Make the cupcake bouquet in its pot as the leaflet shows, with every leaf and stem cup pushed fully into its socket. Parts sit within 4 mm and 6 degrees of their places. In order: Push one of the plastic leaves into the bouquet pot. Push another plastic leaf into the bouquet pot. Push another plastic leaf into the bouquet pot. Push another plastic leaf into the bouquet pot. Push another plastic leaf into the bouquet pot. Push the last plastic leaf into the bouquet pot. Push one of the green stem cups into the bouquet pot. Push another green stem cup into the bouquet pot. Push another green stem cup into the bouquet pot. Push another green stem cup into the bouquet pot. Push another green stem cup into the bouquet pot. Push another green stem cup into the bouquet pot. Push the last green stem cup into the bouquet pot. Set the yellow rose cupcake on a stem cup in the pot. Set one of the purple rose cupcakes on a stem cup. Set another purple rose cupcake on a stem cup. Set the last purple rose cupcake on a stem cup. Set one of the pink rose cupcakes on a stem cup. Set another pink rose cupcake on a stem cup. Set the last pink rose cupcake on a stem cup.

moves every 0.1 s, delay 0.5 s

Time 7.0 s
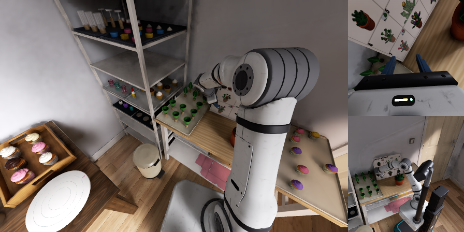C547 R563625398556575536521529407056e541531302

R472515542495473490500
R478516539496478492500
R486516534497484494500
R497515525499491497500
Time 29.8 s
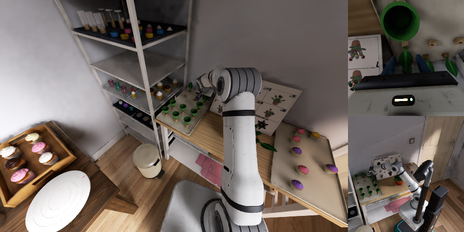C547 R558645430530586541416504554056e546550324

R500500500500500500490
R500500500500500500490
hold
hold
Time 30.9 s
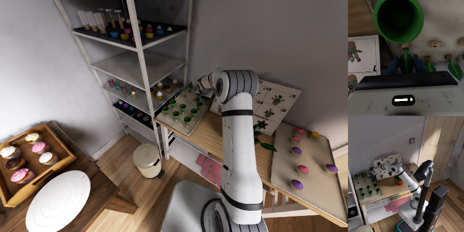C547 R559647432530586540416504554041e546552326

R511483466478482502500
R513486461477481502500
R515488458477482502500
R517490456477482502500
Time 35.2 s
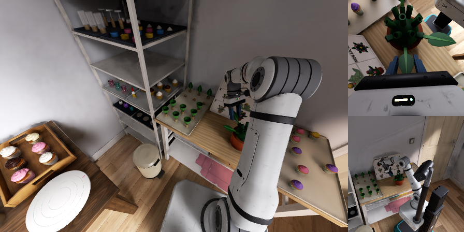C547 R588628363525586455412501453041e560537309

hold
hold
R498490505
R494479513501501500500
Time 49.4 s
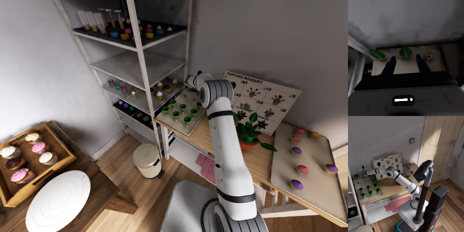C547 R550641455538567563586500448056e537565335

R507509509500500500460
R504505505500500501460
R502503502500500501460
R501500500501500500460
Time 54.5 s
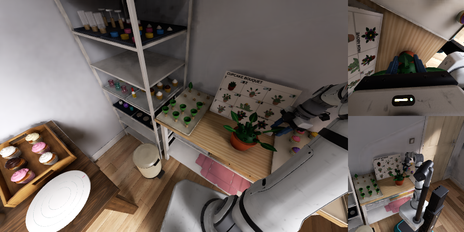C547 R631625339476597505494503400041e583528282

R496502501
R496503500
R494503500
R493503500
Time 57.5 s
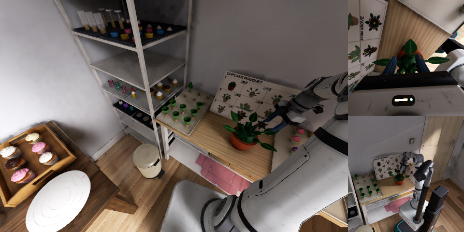C547 R620617347483598508500508400053e572524279

R463503548509489486500
R463504547509489486500
R462505547508489486500
R462506548508489486500
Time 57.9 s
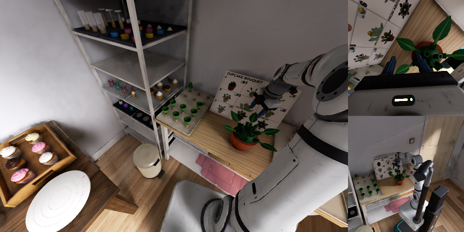C547 R606614364501598517520517403056e564523280

R462508549508489486500
R463508549508489486500
R463509548508489486500
R463510547508489486500
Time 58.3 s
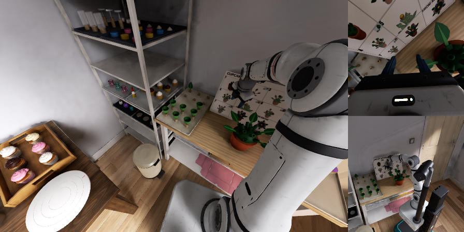C547 R590615384518593531540522411056e558524286

R463511548508489486500
R464512548508489486500
R464513548508489486500
R464514548508489486500
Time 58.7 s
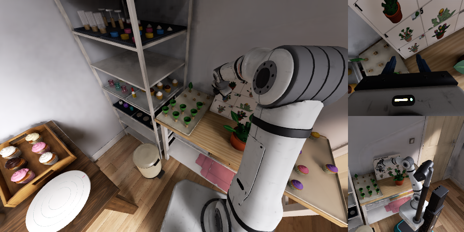C547 R573618405530584545558521422056e550529297

R465516548507490488500
R466519547505493491500
R469521546503496495500
R473523545
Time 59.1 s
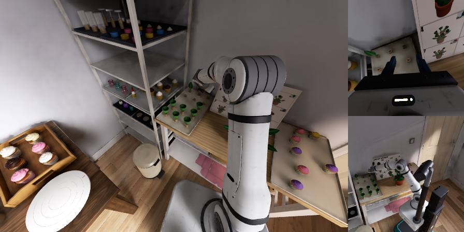C547 R556623425538571560574516435056e542538311

R481522539
R491520531501500500500
R501516523
R507512516
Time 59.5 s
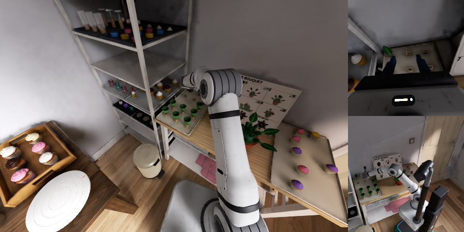C547 R540629445539558571584508447056e532553325

R506506509
hold
hold
R501500499
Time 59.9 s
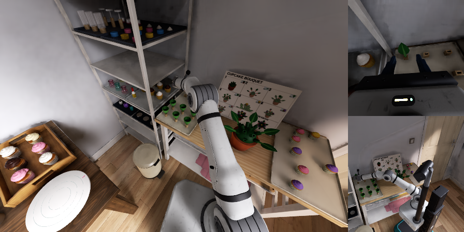C547 R530639463539557573585507448056e526576339

hold
R501501501
R505505507
R509511513
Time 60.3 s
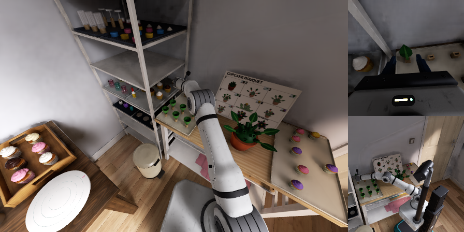C547 R531642466539556573585507448056e527579340

R510512515
R509510513501500500460
R506506509501500500460
R503503505500500500460
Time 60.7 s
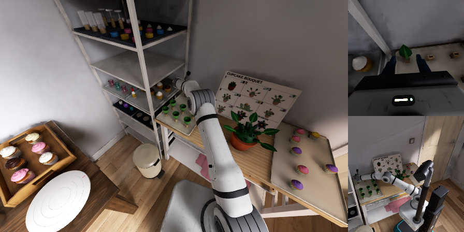C547 R531642466539556573585507448056e527579340

R500500502500500499460
R500500500500500500460
R500500500500500500490
R500500500500500500490
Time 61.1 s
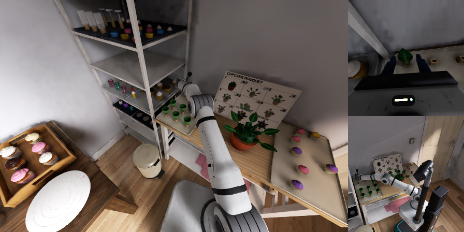C547 R535646472539556573585507448056e529588344

R499500499500500500490
hold
R500500500
hold
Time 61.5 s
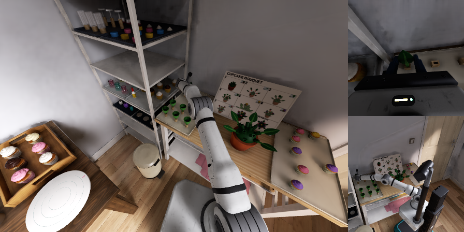C547 R536647474539556573585507448041e529591345

hold
hold
R500490500
R501479499
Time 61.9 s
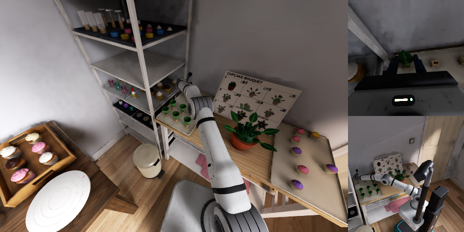C547 R536647473540556573585507448041e529591345

R501468494500501501500
R502464488501504504500
R506464474502510510500
R509467461502516516500
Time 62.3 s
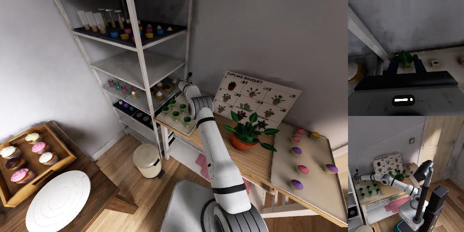C547 R536646473540556573585507448041e529591345

R511471454503520519500
R511477452503522519500
R512481451503523519500
R513481450503523519500
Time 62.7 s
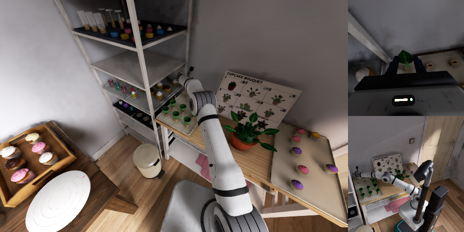C547 R537634470540557572582512445041e529582342

R513483447504523518500
R512485445504523517500
R512487445504524517500
R513488445503525517500
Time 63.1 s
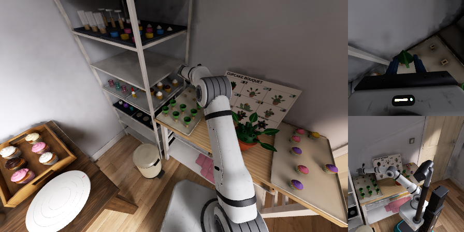C547 R542621448543566561552537423041e533555327

R513490445503525516500
R513491444504525515500
R512492444504526515500
R512493444503526515500
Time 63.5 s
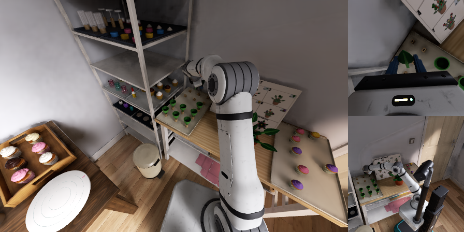C547 R548615425544574551512551415041e537539312

R513496444503526514500
R513497443504526513500
R513498444504526513500
R512500444503527513500
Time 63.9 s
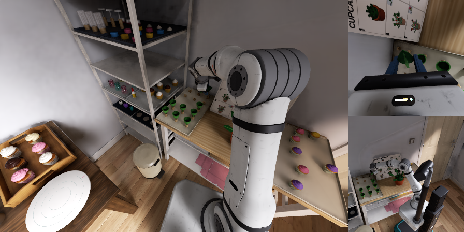C547 R553611404543581541475554420041e541530300

R513502445502527512500
R513503445503527511500
R513504446503527511500
R513505448502527511500
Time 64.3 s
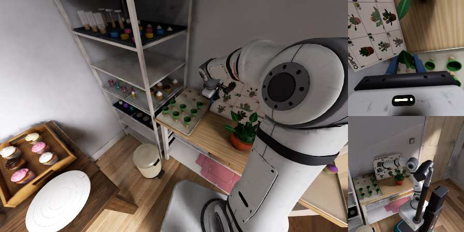C547 R558609380539587531436549441041e545522282

R513507450502528511500
R513509452502528510500
R512510453502528510500
R512512455501528510500
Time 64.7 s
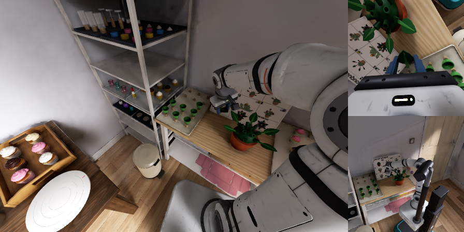C547 R564610354532593520409536478041e549517259

R513513457501527509500
R513515461501526508500
R514518469501521506500
R515519479500516505500
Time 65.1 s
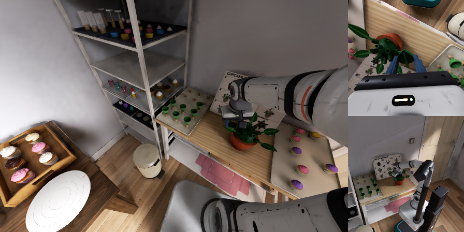C547 R570614333523597512404520519041e548517244

R512515492
R509509502499503500500
R505505505
R503503505
